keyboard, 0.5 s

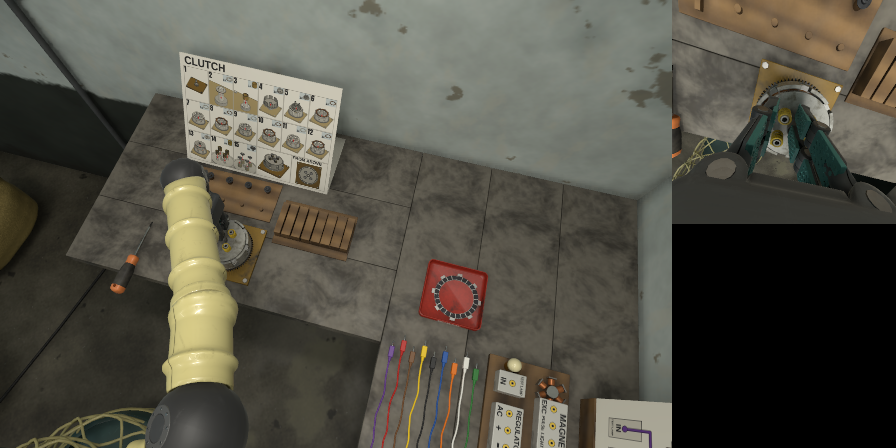R -297 963 418, 0 100 0, 97 0 -25, 24. Base. Camera 1071, 0 91 40, 100 0 0

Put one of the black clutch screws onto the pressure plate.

> d8 r16 w11
